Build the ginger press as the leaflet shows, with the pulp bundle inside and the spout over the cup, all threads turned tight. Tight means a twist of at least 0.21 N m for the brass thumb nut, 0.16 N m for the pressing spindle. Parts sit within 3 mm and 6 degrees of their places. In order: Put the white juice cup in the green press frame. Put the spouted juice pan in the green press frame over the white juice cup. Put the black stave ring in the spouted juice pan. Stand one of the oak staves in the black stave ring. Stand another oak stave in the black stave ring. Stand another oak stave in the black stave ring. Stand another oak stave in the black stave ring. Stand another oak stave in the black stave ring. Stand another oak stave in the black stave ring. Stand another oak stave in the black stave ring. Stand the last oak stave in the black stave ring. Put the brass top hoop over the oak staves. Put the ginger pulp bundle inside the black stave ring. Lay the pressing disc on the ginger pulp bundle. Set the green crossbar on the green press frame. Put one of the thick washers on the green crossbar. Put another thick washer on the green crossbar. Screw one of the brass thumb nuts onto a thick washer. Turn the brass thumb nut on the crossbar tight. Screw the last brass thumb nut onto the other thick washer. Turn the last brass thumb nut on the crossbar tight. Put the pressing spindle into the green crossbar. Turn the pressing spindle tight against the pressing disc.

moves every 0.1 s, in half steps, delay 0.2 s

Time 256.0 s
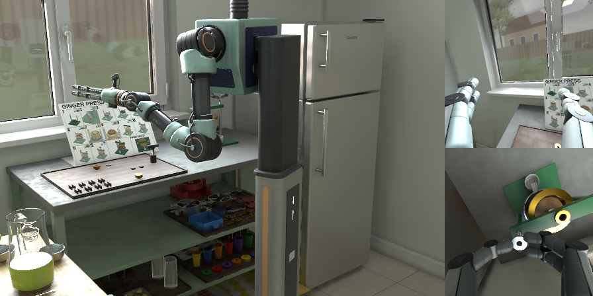C515 R493604901503600501405503469015t500483630i512514631m488516631e529556830 L376567720417491556554518583126t500575645i512426647m488426647e483601642

R504508495
R503510497
R503510497
R503510497
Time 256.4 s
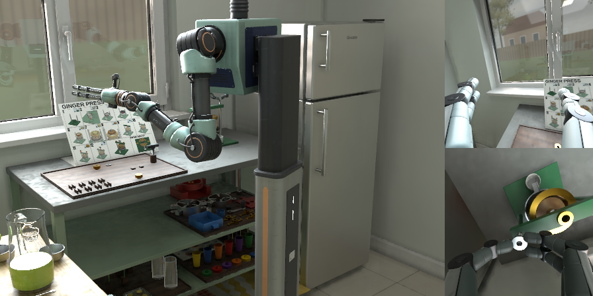C515 R494606901504600502405504469015t500483630i512514631m488516631e529557830 L376567720417492555554518583126t500575645i512426647m488426647e483601642

R501508496
R501508496
R501508496
R500510497
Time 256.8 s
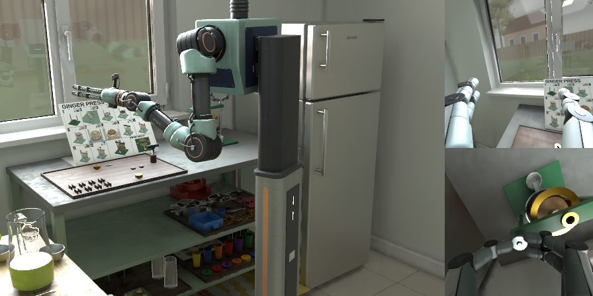C515 R494608901504600501405504469015t500483630i512514631m488516631e529557830 L376567720417492555554518583126t500575645i512426647m488426647e483601642

R500510497
R501508496
R503506497
R503504497
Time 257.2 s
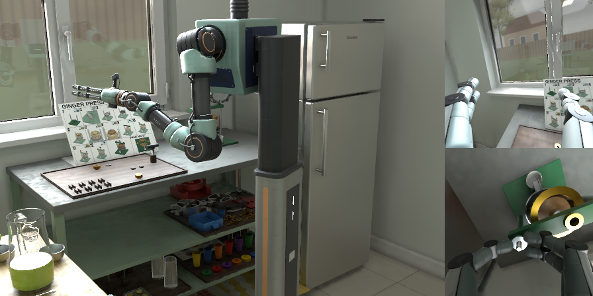C515 R494611901503600501405504469015t500483630i512514631m488516631e529558830 L376567720417492555554518583126t500575645i512426647m488426647e483601642

R500502497
hold
hold
hold
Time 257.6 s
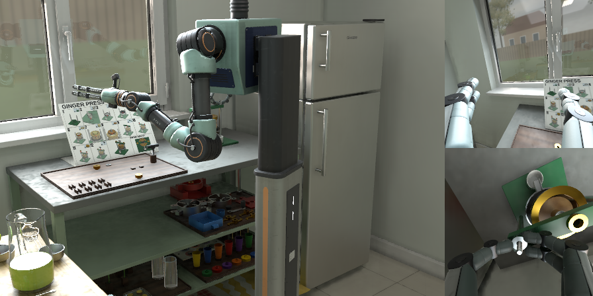C515 R494612901504600502405504469015t500483630i512514631m488516631e529558829 L376567720417491555554518583126t500575645i512426647m488426647e483601642

R503498497t500502499i500499499m500498499
Rt500501500i500499500m500499500
Rt500498500i500501500m500501500
Rt500497500i500503500m500503500
Rt500495500i500505500m500505500
Ri500505500
Ri500505500
hold
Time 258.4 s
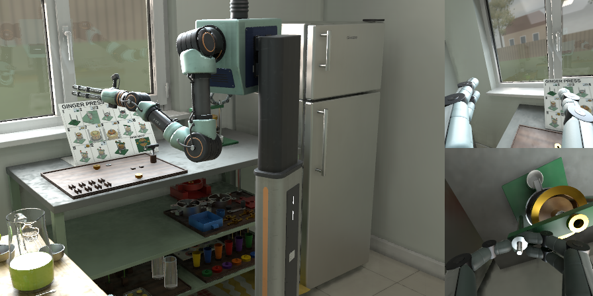C515 R494612901504600502405504469020t500480630i512516631m488518631e529558829 L376567720417491555554518583126t500575645i512426647m488426647e483601642

Ri500503501m500501500
Rm500501500
R500484497
R500460497
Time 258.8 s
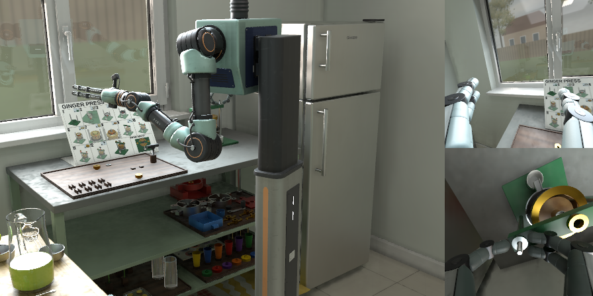C515 R494612901503600502405504469026t500478630i512521630m488521631e529558829 L376567720417491555554518583126t500575645i512426647m488426647e483601642

R500444494500506500500t500501500i500499500m500499500
R500448487502516501500
R497458482502526504500
R497466476502536504500
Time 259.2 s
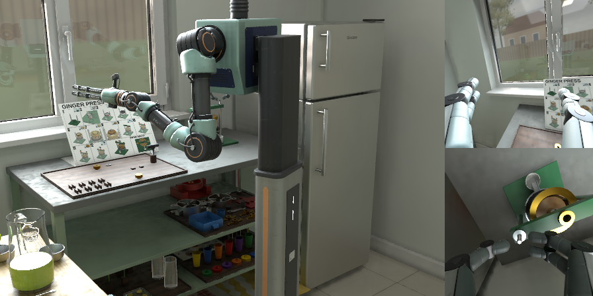C515 R494605901503600501404504472026t500478630i512521631m488521631e529557830 L376567720417492555554518583126t500575645i512426647m488426647e483601642

R495474478500534506500
R497486485500520503500
hold
hold
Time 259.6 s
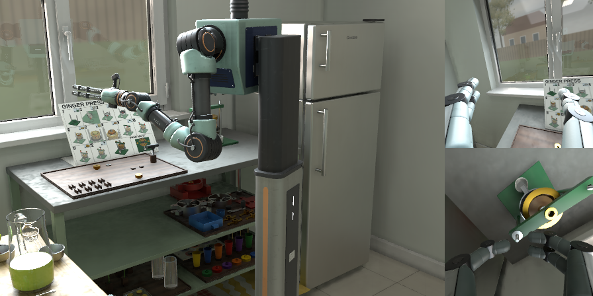C515 R493599897501600503400501493024t500479630i512520631m488520631e533559830 L376567720417491555554518583126t500575645i512426647m488426647e483601642

hold
B500500502
B499501508
B499503519
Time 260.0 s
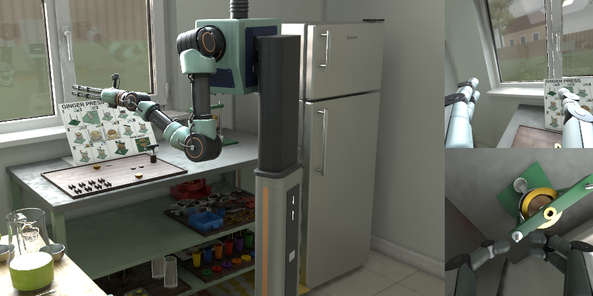C515 R493599897501600502400501494024t500479630i512520631m488520631e534559830 L376567720417492555554518583126t500575645i512426647m488426647e483601642

B498506531
B497508542
B496510551
B495511560
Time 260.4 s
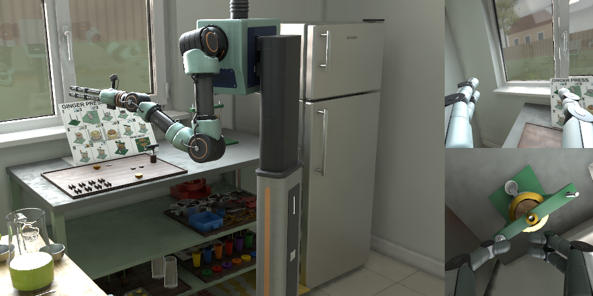C515 R480599893500600502401501488024t500479630i512520631m488520631e527559829 L375566710414491550548518586126t500575645i512426647m488426647e485601639

B495512567
B494513574
B494514580
B493515584
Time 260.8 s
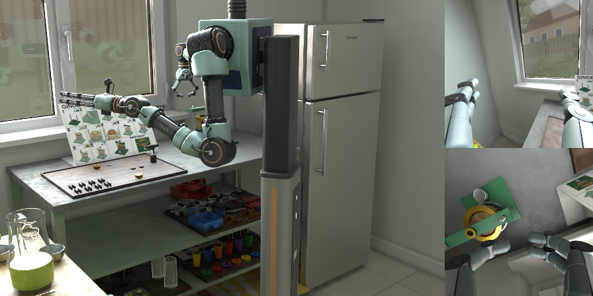C515 R451599880500600502404501473024t500479630i512520631m488520631e505559823 L374567682407492537535518592126t500575645i512426647m488426647e495601628

B493515585
B493515585
B493515583
B493514581
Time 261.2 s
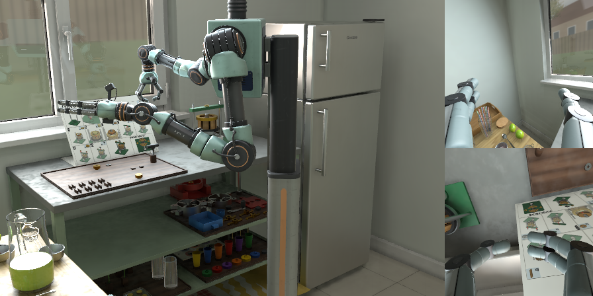C515 R406599847500600502414501449024t500479630i512520631m488520631e476559808 L383567636401492511510518598126t500575645i512426647m488426647e512601617

B494513574
B495512570
B496512563
B496510554
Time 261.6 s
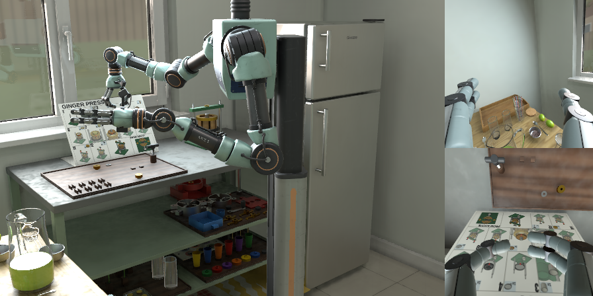C515 R375599810499600502428501431024t500479630i512520631m488520631e452559788 L401567600401491489488518598126t500575645i512426647m488426647e531601610

B497508544
B497506534
B498504523
B499502512
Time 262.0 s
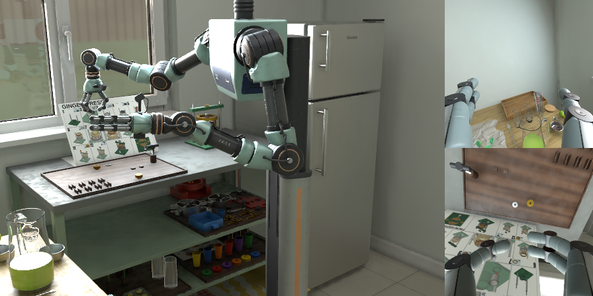C515 R360599783499600502439501421024t500479630i512520631m488520631e438559771 L416567578404492475474518595126t500575645i512426647m488426647e544601607

hold
hold
hold
hold
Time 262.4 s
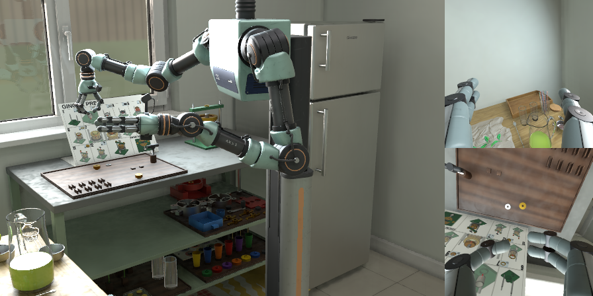C515 R357599777499600502441501419024t500479630i512520631m488520631e435559766 L419567574405491472470518594126t500575645i512426647m488426647e548601607

hold
R514530502500518500500
R523568507498536499500
R532600511498548499500
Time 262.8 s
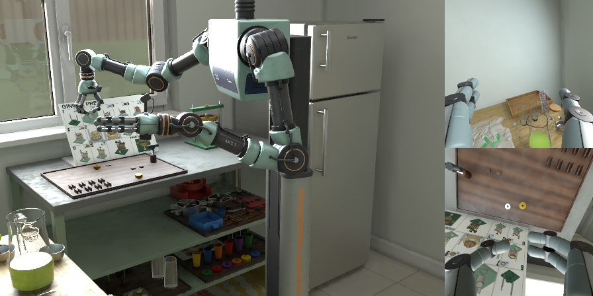C515 R357599777499600502440501420024t500479630i512520631m488520631e435559766 L419567574405492472470518594126t500575645i512426647m488426647e548601607

R535612514498554499500
R539620512500558500500
R538618508499558502500
R538618508499556502500
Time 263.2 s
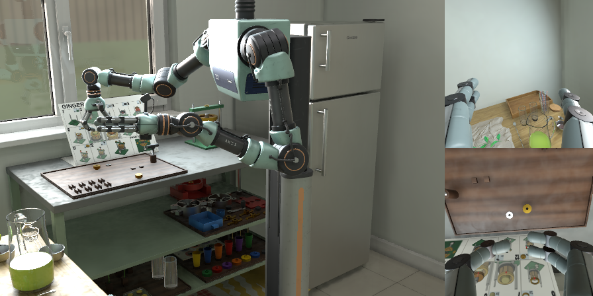C515 R364620780501600501416501445024t500479630i512520631m488520631e441565768 L419567574404492472471518594126t500575645i512426647m488426647e548601607

R535612508499550502500
R527594505499538502500
R519572503500524503500
R510538501500512503500
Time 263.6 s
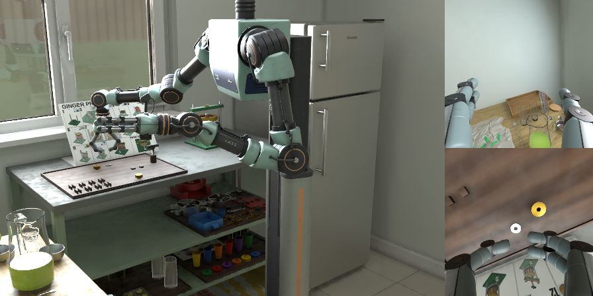C515 R371645782501600500402501480024t500479630i512520631m488520631e447572768 L419567574404492472471518594126t500575645i512426647m488426647e548601607

hold
hold
hold
hold
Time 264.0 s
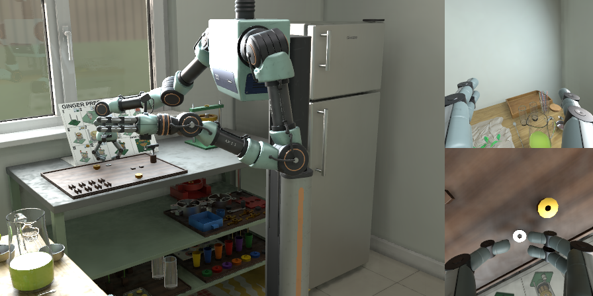C515 R372652782500600500401500488024t500479630i512520631m488520631e448574766 L419567574404492472471518594126t500575645i512426647m488426647e547601607

hold
R501512498
R500524497501498498500
R500526497
R500518497
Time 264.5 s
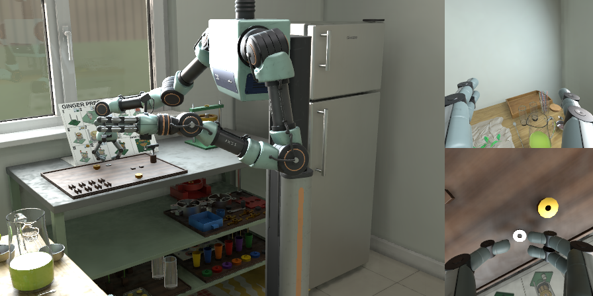C515 R372653782500600500401500488024t500479630i512520631m488520631e448574765 L419567574404491472471518594126t500575645i512426647m488426647e547601607

R503510500
R503504500
R503500500
hold
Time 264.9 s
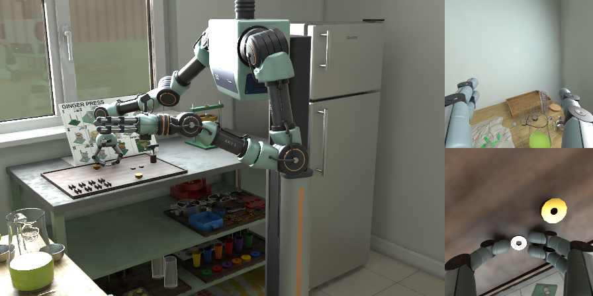C515 R372658782501600500401501487024t500479630i512520631m488520631e444574762 L419567574404492472471518594126t500575645i512426647m488426647e547601607

hold
hold
Rt500504500i500495500m500495500
hold
Rt500504500i500495500m500495500
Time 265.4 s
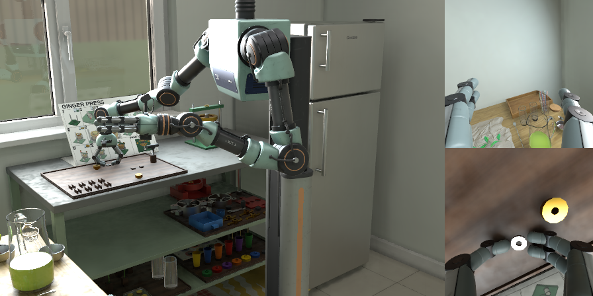C515 R372658782500600500401500487024t500479630i512520631m488520631e444573762 L419567574404492472471518594126t500575645i512426647m488426647e547601607

Rt500503500i500495500m500495500
Rt500503500i500495500m500495500
R503500500t500499500i500499500m500499500
R503502500t500501498i500499498m500498498
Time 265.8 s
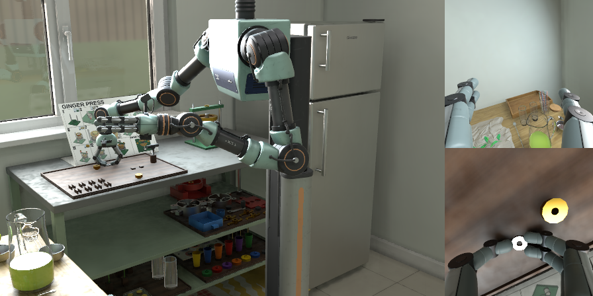C515 R372658782500600500401500487015t500483630i512515631m488515631e444574762 L419567574404491472470518594126t500575645i512426647m488426647e547601607

Rt500502498i500498498
Rt500504498i500497499m500497499
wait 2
R503502500
Rt500503499
hold
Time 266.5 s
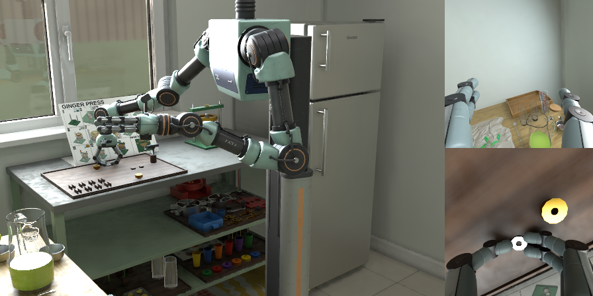C515 R371658782500600501401500487015t500483629i512514630m488515631e444573762 L419567574404491472471518594126t500575645i512426647m488426647e547601607

hold
R503492500
R504478501
R502456504
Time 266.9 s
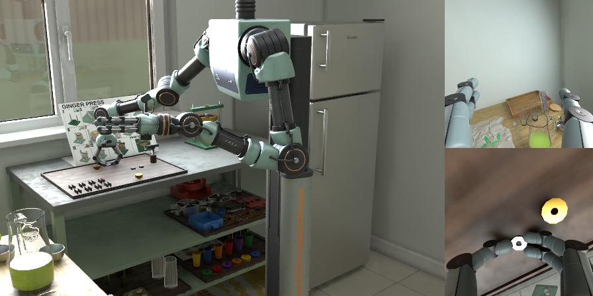C515 R371658782500600501401500487015t500482629i512514631m488514631e444573761 L419567574404491472471518594126t500575645i512426647m488426647e547601607

R499436507
R496412517500502497500
R492400528501504496500
R486390538501506496500
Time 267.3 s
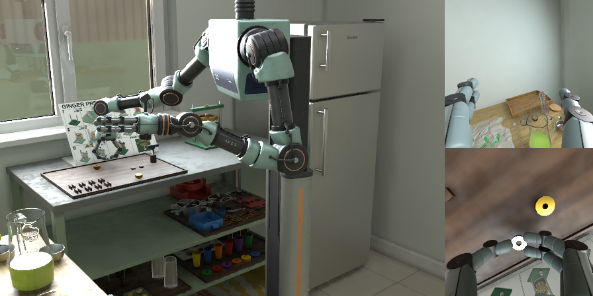C515 R371649783500600501401501487014t500483629i512514631m488514631e447573766 L419567574404491472471518594126t500575645i512426647m488426647e547601607

R488390542501508496500
R491396542500508497500
R492406538501508498500
R497428529501508498500
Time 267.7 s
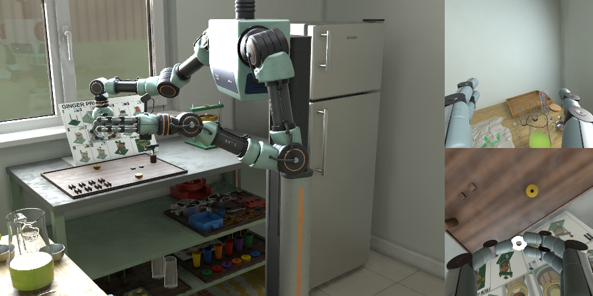C515 R368627791504600501400504492014t500483629i512514631m488514631e444566771 L419567574404492472471518594126t500575645i512426647m488426647e547601607

R499444520503506500500
R501468511
hold
hold
